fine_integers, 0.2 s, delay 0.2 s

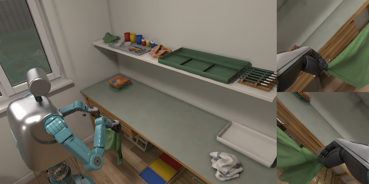R 472 -203 845, 8 1 -100, 99 7 8, 0, tips 16 45 122, 21 57 125, 3 53 123. L 471 108 813, 9 -1 -100, -99 8 -9, 0, tips 13 -50 120, 22 -50 123, 5 -56 125. Base. Camera -82 -1198 1875, 54 66 -52, 73 -67 -9
47181,-20265,84533,20988,22601,983,0,1564,4486,12209,2107,5714,12519,329,5254,12329,47089,10796,81326,-20837,22698,-1035,0,1319,-5007,12049,2161,-5012,12330,533,-5647,12457,0,0,0

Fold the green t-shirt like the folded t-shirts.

47144,-20270,84565,20987,22597,985,0,2080,7716,10286,1947,3003,11117,465,4347,11795,47058,10834,81355,-20837,22691,-1034,0,2001,-7818,10241,1912,-3115,11224,518,-4320,11790,-2577,0,0
